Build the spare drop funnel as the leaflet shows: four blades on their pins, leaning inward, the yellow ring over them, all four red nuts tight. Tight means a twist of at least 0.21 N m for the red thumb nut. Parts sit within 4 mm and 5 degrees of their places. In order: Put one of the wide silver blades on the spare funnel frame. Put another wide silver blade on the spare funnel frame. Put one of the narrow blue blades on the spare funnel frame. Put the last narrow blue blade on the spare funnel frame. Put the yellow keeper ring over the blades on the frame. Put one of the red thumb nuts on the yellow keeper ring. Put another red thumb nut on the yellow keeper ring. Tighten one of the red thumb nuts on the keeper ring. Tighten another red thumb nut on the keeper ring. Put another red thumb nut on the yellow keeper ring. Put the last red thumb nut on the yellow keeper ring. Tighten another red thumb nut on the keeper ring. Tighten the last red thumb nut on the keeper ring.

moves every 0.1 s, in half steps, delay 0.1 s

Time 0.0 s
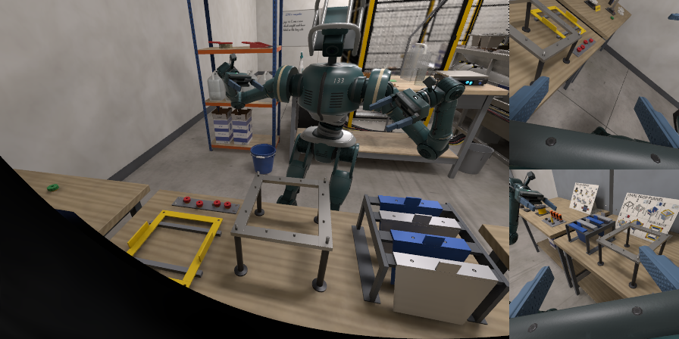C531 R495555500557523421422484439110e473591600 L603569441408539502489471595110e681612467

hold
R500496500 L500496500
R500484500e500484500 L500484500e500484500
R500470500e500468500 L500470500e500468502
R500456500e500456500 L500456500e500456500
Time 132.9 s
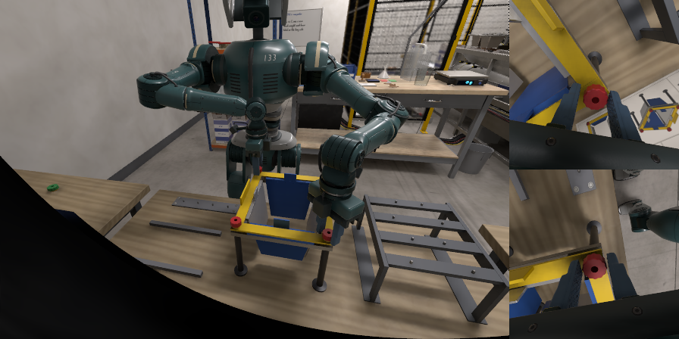C531 R500608423499600499522501597029e426538424 L539606346498600500551501414031e588557403

R500500498
hold
R500500498500530500494 L498500502500530500494
R500500498500574500500 L498500502500574500500
R500500498500606500500 L498500502500606500500
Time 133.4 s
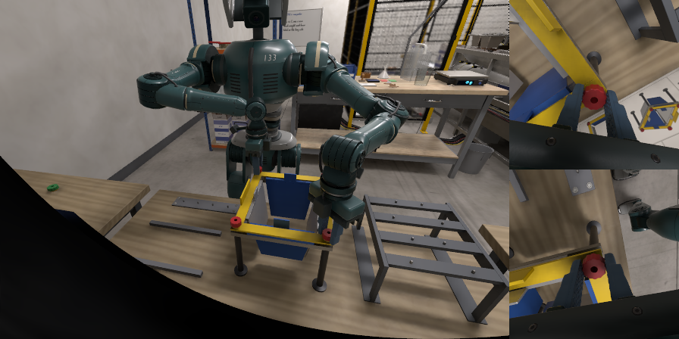C531 R500608423499600499530501596028e426538424 L539606346498600500544501410027e588557403

R500500498500616500500 L498500502500616500500
R500500498500618500500 L500500500500618500500
R500500498500618500500 L500500500500618500500
R500500498500618500500 L500500500500618500500
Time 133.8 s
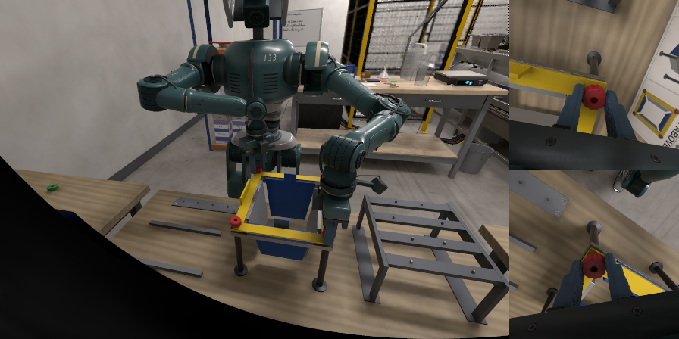C531 R500608423499600499593501537028e425541425 L539606346498600500458499409027e589555403

R500500498500616500500 L500500500500616500500
R500500498500616500500 L500500500500616498500
R498500498500616500500 L500500500500616498500
R498502498500616500500 L500500500500616500500
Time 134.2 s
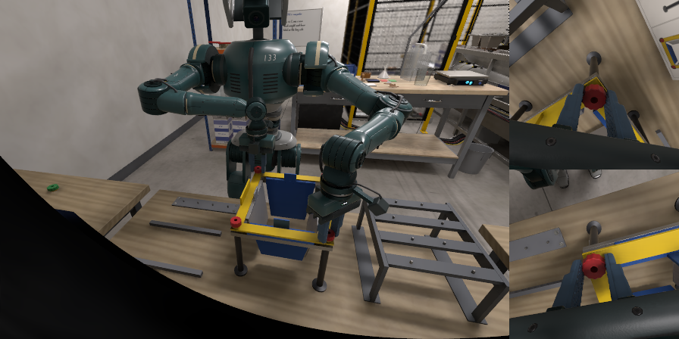C531 R500608423499600499594501465028e425543425 L539606346498600500408498461027e589553402

R498502498500616500500 L500500500500616500500
R498502498500616500500 L500500500500616500500
R498502498500616500500 L500500500500616500500
R498502498500618500500 L498500500500616500500
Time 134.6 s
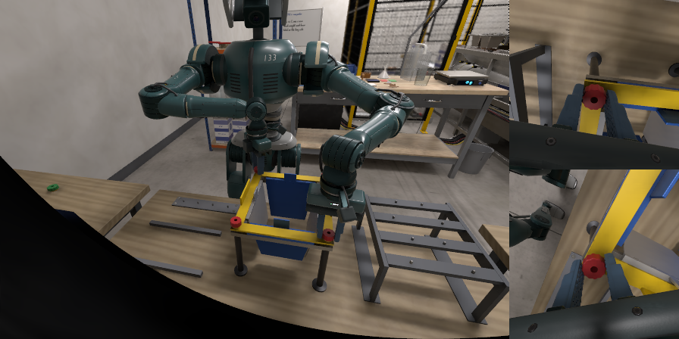C531 R501608423499600499528499404028e425547426 L539606346498600499414499551027e590551402

R498502498500618500500 L498500500500616500500
R498502498500616500500 L498500500500616500500
R498502498500616500500 L498500500500616500500
R498502498500616500500 L498500500500616500500
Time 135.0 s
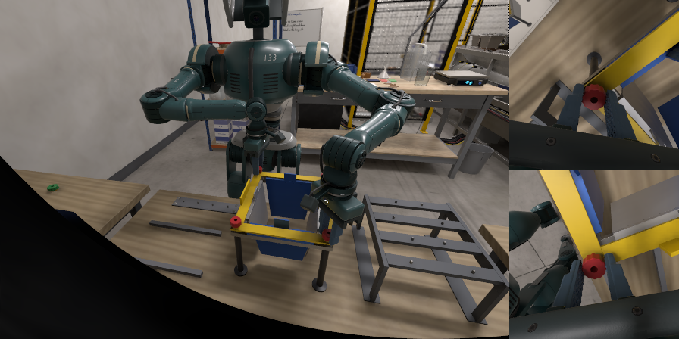C531 R501608423499600499456499410028e425550426 L539607346498600500470500595027e590550402

R498502498500616500500 L498500500500616500500
R498502498500616500500 L498500500498618500500
R496504498500618500500 L500500500498618500500
R496504498500616500500 L500500500500616500500
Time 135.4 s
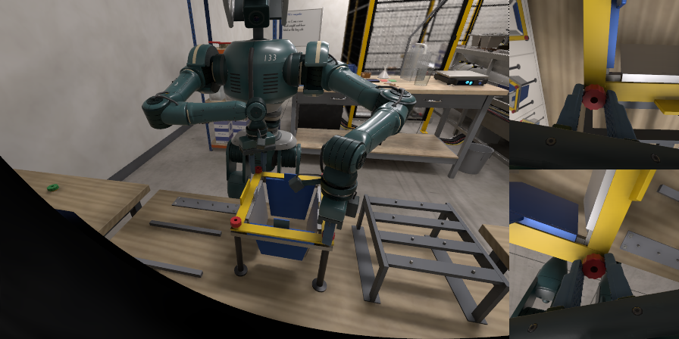C531 R501608423499600499404499472028e425555428 L539607346498600500551501586027e590549402

R496504498500616500500 L500500500500614500500
R496504498500616500500 L500500502500616500500
R496504498500616500500 L500500502500616500500
R496504498500616502500 L500500502500616500500
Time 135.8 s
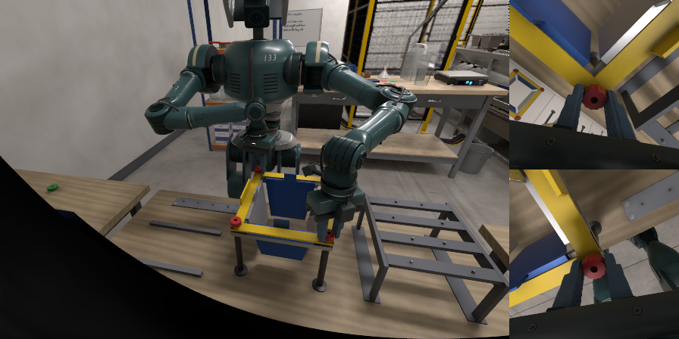C531 R501608423500600499415500553028e425560429 L539607346498600500598502520027e590548401

R496504498500616502500 L500500502500616500500
R494504498500588502500 L500500502500588500500
R496504498500544502500 L500500502500542500500
hold
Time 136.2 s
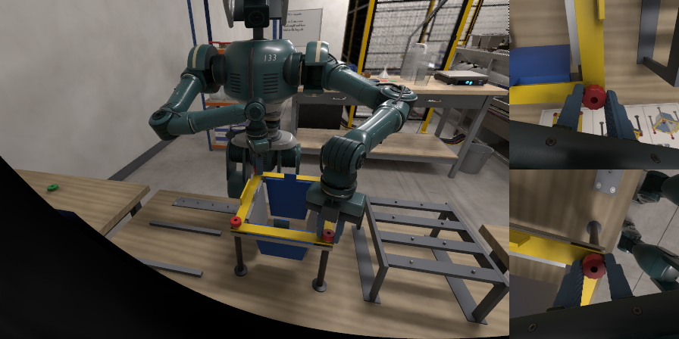C531 R501608423500600499475501597028e426566431 L539607346498600500584502446027e590547401

hold
R500500500500500500500 L500500500500500500500
hold
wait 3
R500500500500500500510 L500500500500500500510
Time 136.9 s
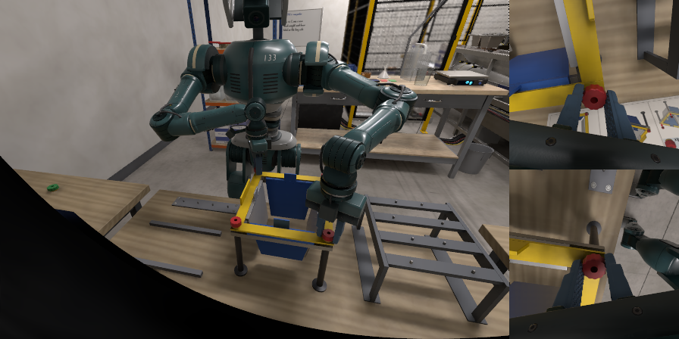C531 R501608423500600499481501598028e426566432 L539607346498600500581502442027e590547401

R500500500500500500509
hold
hold
R498502500500482500500 L500500500500478500500
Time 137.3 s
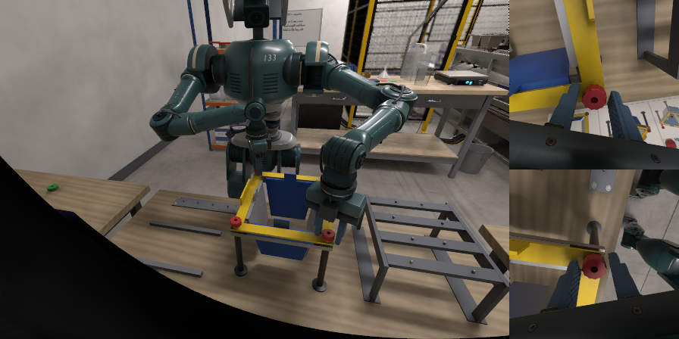C531 R501608423500600499481501598037e426566432 L539607346498600500581502442037e590547401

R498502500500444500500 L500500500500436500500
R496502500500416500500 L500500500500402500500
R498502498500406500500 L500500502500390500500
R500502500500404500500 L500500502500388500500
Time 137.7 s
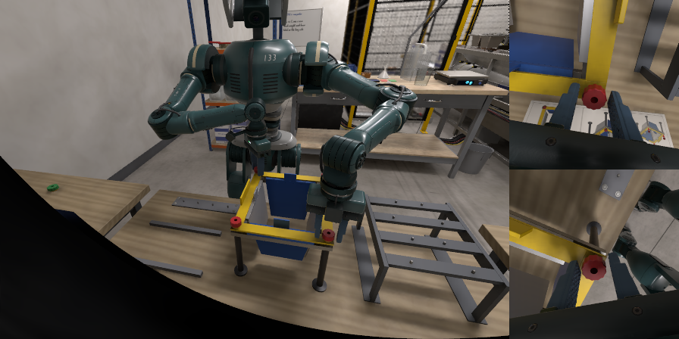C531 R500608423500600499449500586037e425564431 L539607346498600500597502477037e590548401

R500498500500402500500 L500500500500386500500
R500498500500402500500 L500500498500386500500
R500498500500404500500 L500500500500386500500
R502500500500404500500 L500500500500388500500
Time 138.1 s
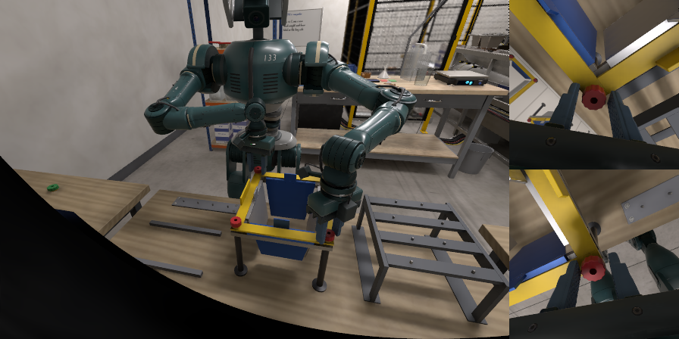C531 R500608423499600499403499525037e425557429 L539607346498600500577501564037e590549402

R502500500500404498500 L500500500500388502500
R500500500500404500500 L500502500500388500500
R498500500500404500500 L500502500500386500500
R500498500500404500500 L498500500500388500500
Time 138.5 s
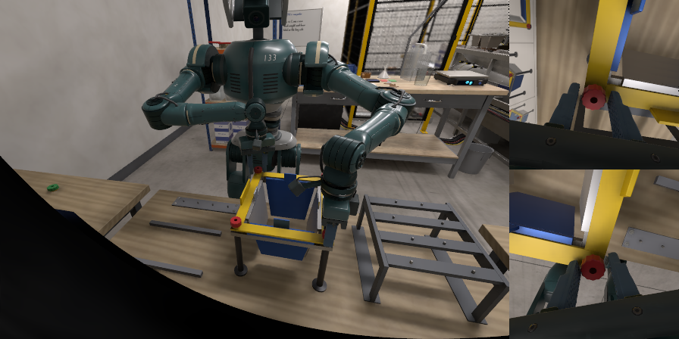C531 R500608423499600499406499465037e425554428 L539607346498600500517500599037e590550402

R500500500502404500500 L500500500500388500500
R502500500500404500500 L500500500500388500500
R500500500500404500500 L500500500500386500500
R500498500500404500500 L500500500500386500500
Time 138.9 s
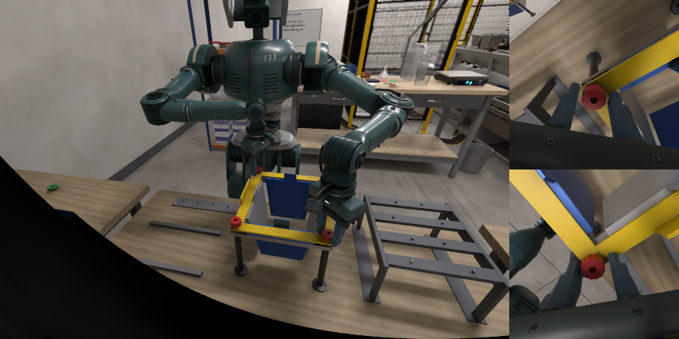C531 R500608423498600499450499413037e425550426 L539607346498600500440499580037e590552402

R500498500500404498500 L500498500500388500500
R500500500500404500500 L500500500500388500500
R500500500500404500500 L498500500500388500500e500500500
R502500498500404500500 L500500500500388500500
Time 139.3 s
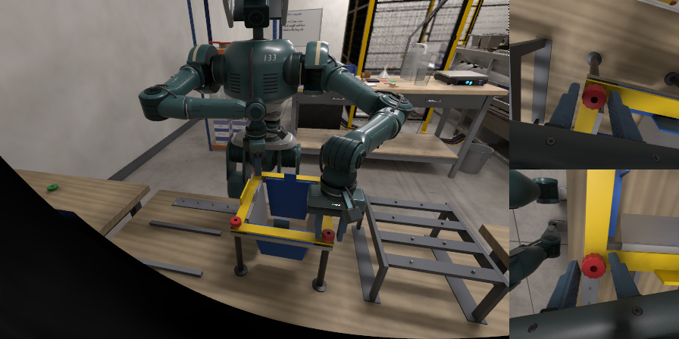C531 R500608423499600499518499402037e425547426 L539607346498600500401498511037e589553402

R500500500500404500500 L500500500500386500500
R500500500500404500500 L500500500500386500500
R500500500500402500500 L500500500500388500500
R502500500500404500500 L500500500500388500500
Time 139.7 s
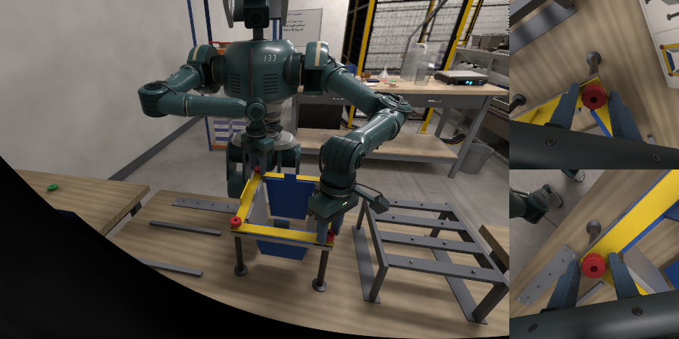C531 R500608423499600499577500436037e425544425 L539607346498600500424499435037e589554402

R502500500500404500500 L500500500500386500500
R500500500500404500500 L500500500500386500500
R500500500500404500500 L500500500500388500500
R500498500500420500500 L500500500502408500500
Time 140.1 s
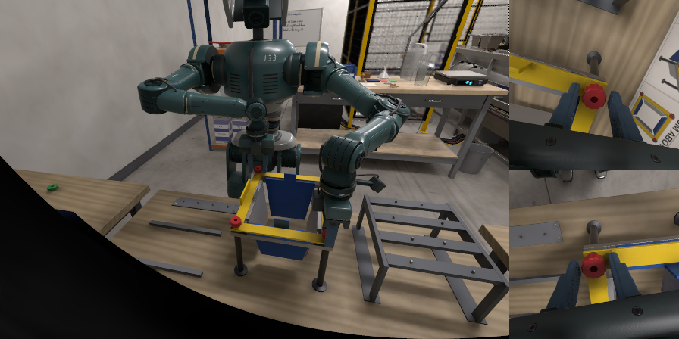C531 R500608423499600499600501500037e425541425 L539607346498600500495500400037e589556403

R500498500500458500500 L500500500502450500500
R500500500500488500500
hold
R500500500500500500486 L498500502498502500485
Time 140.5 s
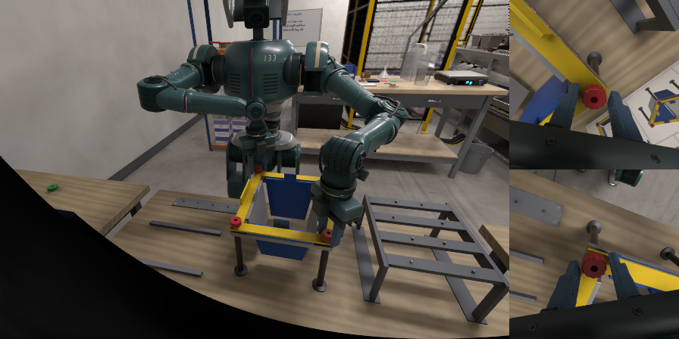C531 R500608423499600499593501536037e425540425 L539607346498600501537501407037e588557403

R500500500
L500500500500500500500
hold
hold
